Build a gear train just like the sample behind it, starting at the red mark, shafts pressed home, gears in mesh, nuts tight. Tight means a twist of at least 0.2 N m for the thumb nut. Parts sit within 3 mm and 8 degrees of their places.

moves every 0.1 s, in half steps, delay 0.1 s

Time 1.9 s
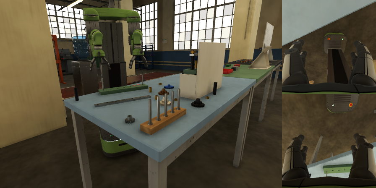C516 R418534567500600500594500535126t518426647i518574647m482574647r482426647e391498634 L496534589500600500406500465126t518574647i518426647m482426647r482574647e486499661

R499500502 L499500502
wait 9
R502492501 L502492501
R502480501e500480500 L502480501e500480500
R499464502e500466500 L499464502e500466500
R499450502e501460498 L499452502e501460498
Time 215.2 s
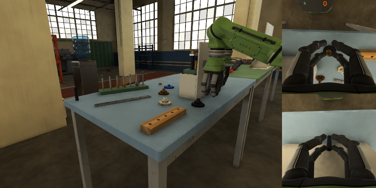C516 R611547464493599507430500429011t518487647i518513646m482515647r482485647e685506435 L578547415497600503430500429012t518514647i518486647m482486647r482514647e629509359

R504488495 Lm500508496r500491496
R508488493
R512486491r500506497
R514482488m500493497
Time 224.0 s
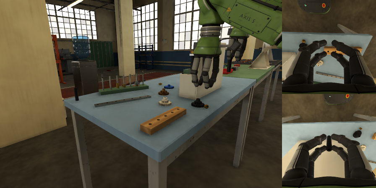C516 R616513445494600507429500429011t518487647i518513646m482514647r482486647e677484402 L555530381497600503429500429012t518514647i518486647m482486647r482514646e608498331

B499509500
B498508500
B499507500
B499505500
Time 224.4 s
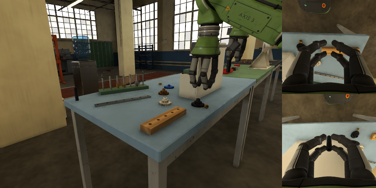C516 R614513442494600507429500429011t518487647i518513646m482514647r482486647e675484399 L553530378497600503429500429012t518514647i518486647m482486647r482514646e606498328

B499504500
hold
hold
B500501500
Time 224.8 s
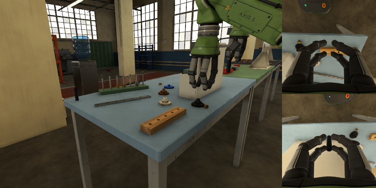C516 R613513441494600507429500429011t518487647i518513646m482514647r482486647e675484398 L552530377497600504429500429012t518514647i518486647m482486647r482514646e605498327

Rr500516493 B500503500
B500504500
Rm500485493 B499506500
B499507500
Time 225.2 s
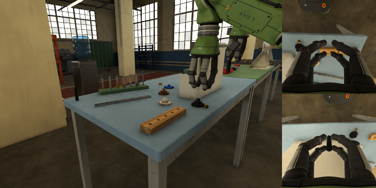C516 R612513440494600506429500429011t518487647i518513646m482514647r482486647e674484397 L551530376497600503429500429012t518514647i518486647m482486647r482514646e604498326

B499509500
B498509500
B498510500
Rm500484494 B499510500
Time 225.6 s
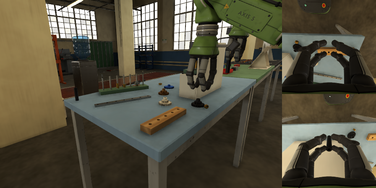C516 R610513437494600507429500429011t518487647i518513646m482514646r482486647e671484393 L549530373497600503429500429012t518514647i518486647m482486647r482514646e602498323

B499510500
B498510500
B498510500
B499509499
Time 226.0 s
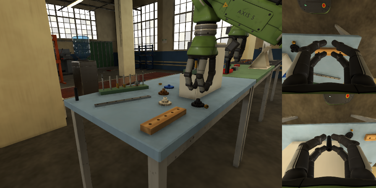C516 R607513433494600507429500429011t518487647i518513646m482514647r482486647e669484390 L546530369497600503429500429012t518514647i518486647m482486647r482514646e600498319

B499507499
B499506500
B499505500
Rm500484493 B499504500
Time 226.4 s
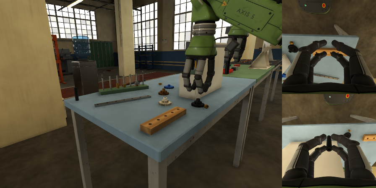C516 R606513430494600507429500429011t518487647i518513646m482514647r482486647e667484388 L545530367497600503429500429012t518514647i518486647m482486647r482514646e598498317

hold
hold
B500501500
B500503500
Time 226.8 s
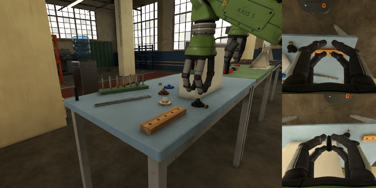C516 R605513430494600507429500429011t518487647i518513646m482514647r482486647e667484387 L544530366497600503429500429012t518514647i518486647m482486647r482514646e598498316

B500505500
B499507500
B499508500
B499508500
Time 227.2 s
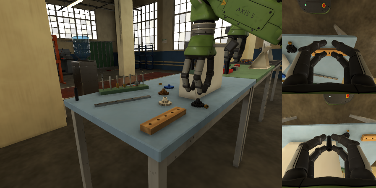C516 R604513428494600507429500429011t518487647i518513646m482514647r482486647e665484385 L543530364497600503429500429012t518514647i518486647m482486647r482514646e596498314

B498509500
B498510500
B498510500
B499510500
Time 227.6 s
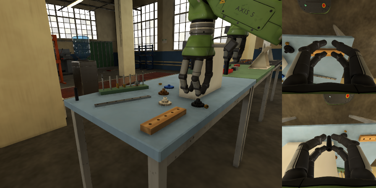C516 R602513425494600507429500429011t518487647i518513646m482514647r482486647e663484381 L541530361497600503429500429012t518514647i518486647m482486647r482514646e594498311

Rm500483493 B499510499
B499509499
Rr500517493 B498508500
B498508500
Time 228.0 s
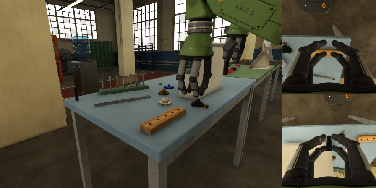C516 R599513421494600507429500430011t518487647i518513646m482514647r482486647e661484378 L538530358497600503429500429012t518514647i518486647m482486647r482514646e591498308

B499507500
B500505500
hold
B500501500
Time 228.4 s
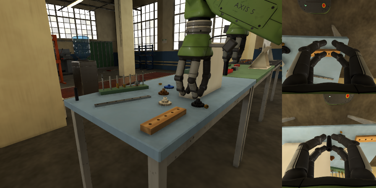C516 R598512419494600507429500430011t518487647i518513646m482514647r482486647e659484376 L537530356497600504429500429012t518514647i518486647m482486647r482514646e590498306

B499501500
B499502500
B499503500
B500505500
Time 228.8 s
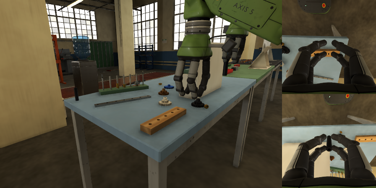C516 R598513419494600507429500430011t518487647i518513646m482514647r482486647e659484376 L536530355497600503429500429012t518514647i518486647m482486647r482514646e590498305

B499507500
B499508500
B499509500
B499509500
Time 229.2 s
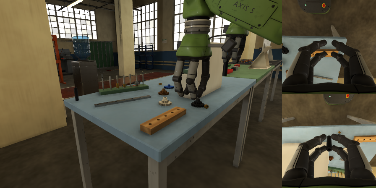C516 R595513416494600507429500430011t518487647i518513646m482514647r482486647e657484373 L534530352497600503429500429012t518514647i518486647m482486647r482514646e587498302

B498510500
B498510500
B498510499
B499510499
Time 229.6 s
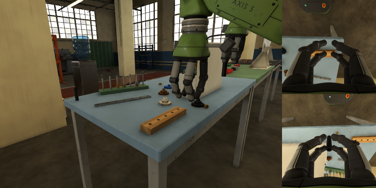C516 R593513412494600507429500430011t518487647i518513646m482514647r482486647e654484369 L532530349497600503429500430012t518514647i518486647m482486647r482514646e585498299

B499509500
Rm500483492 B499508500
B499507500
B499506500
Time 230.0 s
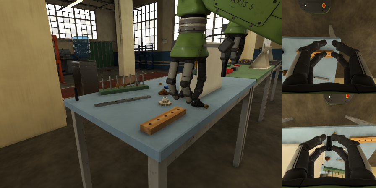C516 R591513409494600507429500430011t518487647i518513646m482514646r482486647e652484367 L529530346497600503429500430012t518514647i518486647m482486647r482514646e583498296

B499505500
hold
B500502500
Rm500483493
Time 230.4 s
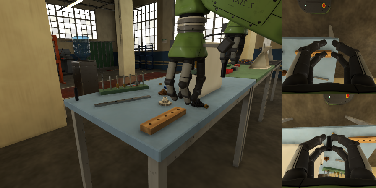C516 R590513408494600507429500430011t518487647i518513646m482514646r482486647e651484365 L529530345497600504429500430012t518514647i518486647m482486647r482514646e582498295

B499502500
B499503500
B499505500
B499507500
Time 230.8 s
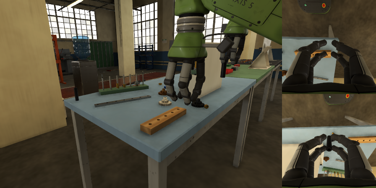C516 R590513408494600507429500430011t518487647i518513646m482514646r482486647e651484364 L528530344497600503429500430012t518514647i518486647m482486647r482514646e581498294

B499508500
B499509500
Rr500518492 B499510500
B498510500
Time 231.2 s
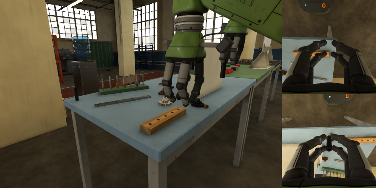C516 R587513404494600507429500430011t518487647i518513646m482514646r482486647e648484361 L526530341497600503429500430012t518514647i518486647m482486647r482514646e579498291

B498510500
B498510500
B499510499
B499509499
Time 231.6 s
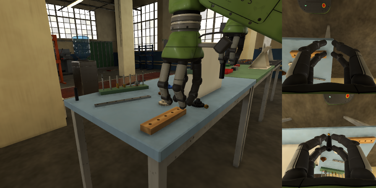C516 R585513401494600507429500430011t518487647i518513646m482514646r482486647e646484357 L524530337497600503429500430012t518514647i518486647m482486647r482514646e576498287

B499508500
B499507500
B499506500
B499504500
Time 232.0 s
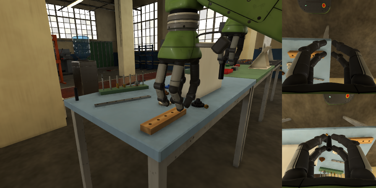C516 R583513398494600507429500430011t518487647i518513646m482514646r482486647e644484355 L521530335497600503429500430012t518514647i518486647m482486647r482514646e574498285

B499502500
hold
B500502500
B500503500
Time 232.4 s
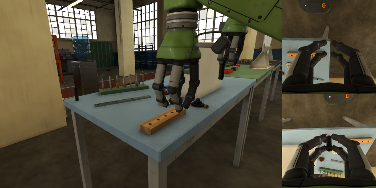C516 R583513397494600507429500430011t518487647i518513646m482514646r482486647e644484354 L521530334497600504429500430012t518514647i518486647m482486647r482514646e574498284

B500505500
B499506500
B499508500
B498509500
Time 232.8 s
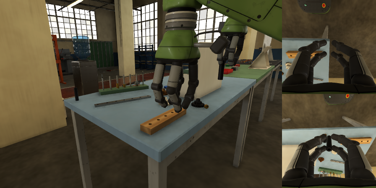C516 R581513396494600507429500430011t518487647i518513646m482514646r482486647e642484352 L520530333497600503429500430012t518514647i518486647m482486647r482514646e573498282

B498510500
B498510500
B499510500
B499509500
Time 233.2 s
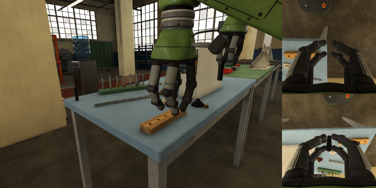C516 R578513391494600507429500430011t518487647i518513646m482514646r482486647e640484349 L517530328497600504429500430012t518514647i518486647m482486647r482514646e570498278

B499507500
B499506500
B499504500
Rr500519492
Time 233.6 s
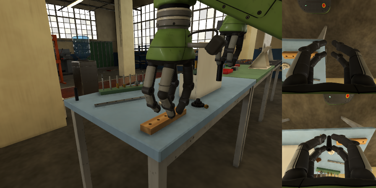C516 R577513390494600507429500430011t518487647i518513646m482514646r482486647e638484346 L515530326497600503429500430012t518514647i518486647m482486647r482514646e568498276

B500501499
B500502499
B500503498
B501504497
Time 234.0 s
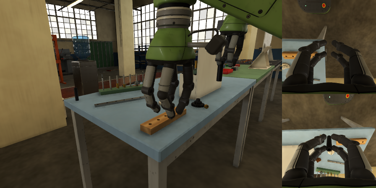C516 R577513389494600507429500430011t518487647i518513646m482514647r482486647e638484346 L515530326497600503429500430012t518514647i518486647m482486647r482514646e568498276

B501506495
B501508494
B501508494
B501509494
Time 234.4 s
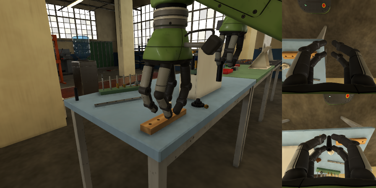C516 R576513388494600507428500431011t518487647i518513646m482514647r482486647e636484344 L513530326497600503428500431012t518514647i518486647m482486647r482514646e565498275

B501510493
Rm500482493 B501510492
B501510492
B501510492
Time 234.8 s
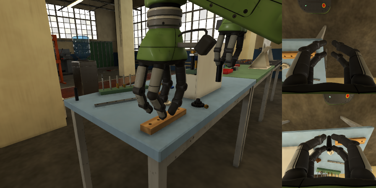C516 R574513386494600507426500433011t518487647i518513646m482514647r482487647e634484340 L510530325497600504426500433012t518514647i518486647m482486647r482514646e561498273

Rr500518492 B501510493
B501509493
B500509494
B500508494
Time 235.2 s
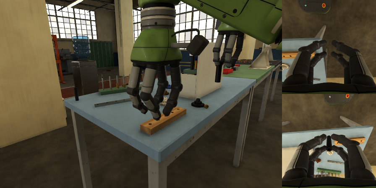C516 R573513384494600507425500434011t518487647i518513646m482514647r482487647e631484337 L508530325497600504425500434012t518514647i518486647m482486647r482514646e558498272

B501506495
Rm500482492 B501505496
hold
B500502499
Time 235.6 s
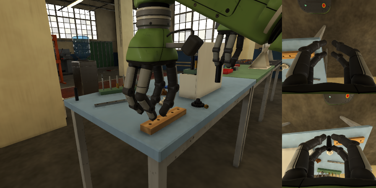C516 R572513383494600507424500435011t518487647i518513646m482514647r482487647e630484336 L506530325497600504424500435012t518514647i518486647m482486647r482514646e556498271

hold
B500502499
Rm500481492 B500503498
B500504496
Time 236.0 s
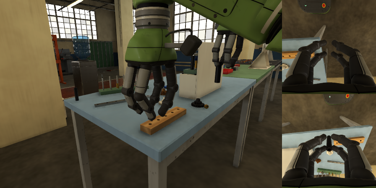C516 R572513383494600507424500435011t518487647i518513646m482514647r482487647e630484335 L506530325497600504424500435012t518514647i518486647m482486647r482514646e555498270

B501505495
B501507495
Rm500481491 B501509494
B501509493
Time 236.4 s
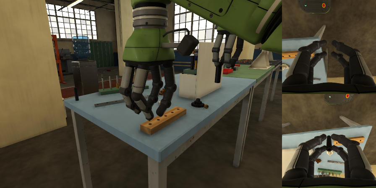C516 R571513382494600507423500436011t518487647i518513646m482514647r482487647e628484333 L505530325497600504423500436012t518514647i518486647m482486647r482514646e552498270

B501510493
B501510493
Rr500518492 B501510492
B501510492
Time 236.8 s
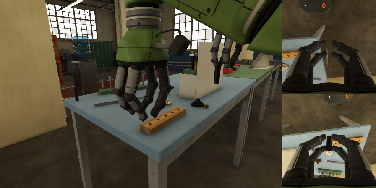C516 R570513380494600507421500438011t518487647i518513646m482514647r482486647e626484330 L501530324497600504421500438012t518514647i518486647m482486647r482514646e548498268

B501510493
B501510493
B501509493
B500507494
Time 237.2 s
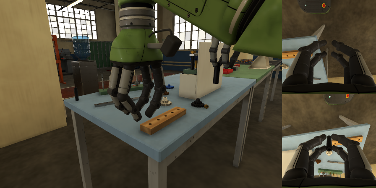C516 R568513379495600507420500440011t518487647i518513646m482514647r482486647e623484327 L499530324498600504420500440012t518514647i518486647m482486647r482514646e545498267

B500506495
B500505496
B501504498
B501502499
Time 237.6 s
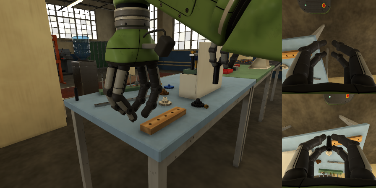C516 R568513377495600508419500441011t518487647i518513646m482514647r482486647e622484326 L498530324498600504419500441012t518514647i518486647m482486647r482514646e543498267

hold
B500501499
B500503498
B500504497
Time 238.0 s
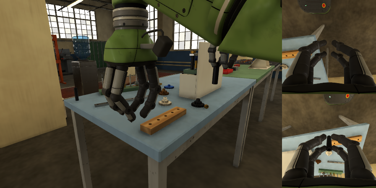C516 R567513378495600507419500441011t518487647i518513646m482514647r482486647e621484325 L497530324498600504419500441012t518514647i518486647m482486647r482514646e542498266

B500506496
B501507495
B501508494
B501509493
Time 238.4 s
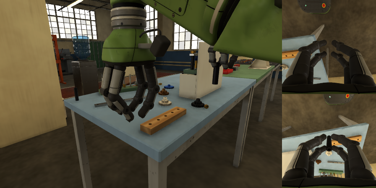C516 R567513376495600508418500442011t518487647i518513646m482514647r482486647e619484324 L496529324498600504418500442012t518514647i518486647m482486647r482514646e539498266

B501510492
B501510492
B501510493
B501510493
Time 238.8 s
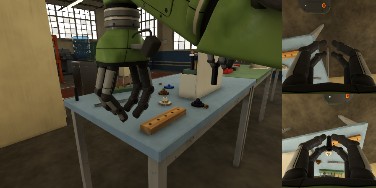C516 R565513375495600508417500444011t518487647i518513646m482514647r482486647e617484321 L492530324498600504417500444012t518514647i518486647m482486647r482514646e535498265

B501510492
B501510492
B501509494
B500507495
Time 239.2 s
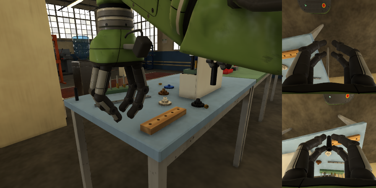C516 R563513373495600508416500446011t518487647i518513646m482514647r482486647e614484318 L490530324498600504416500446012t518514647i518486647m482486647r482514646e531498264

B500506495
Rr500517492 B501505496
B501504497
B500502498
